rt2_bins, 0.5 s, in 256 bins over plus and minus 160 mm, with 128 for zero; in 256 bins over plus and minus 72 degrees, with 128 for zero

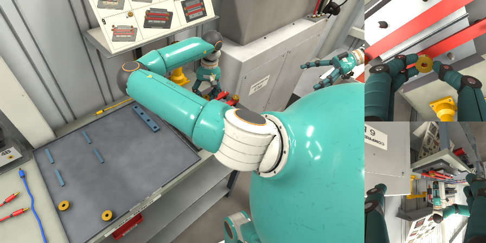R 398 -283 152, 26 79 -56, -95 31 0, 126, tips 0 -75 146, 12 74 147, -12 74 147. L 467 143 97, 0 0 -100, 16 99 0, 20, tips 0 19 145, 12 -19 147, -12 -17 146. Base. Camera -146 431 683, 64 -20 -74, -29 -96 0

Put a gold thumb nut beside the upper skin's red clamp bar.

0 128 128 128 128 128 128 0 128 128 128 128 128 128 128 128 128 148 74 128 128 128 143 243 128 128 128 128 128 128 128 128 128 128 128 128
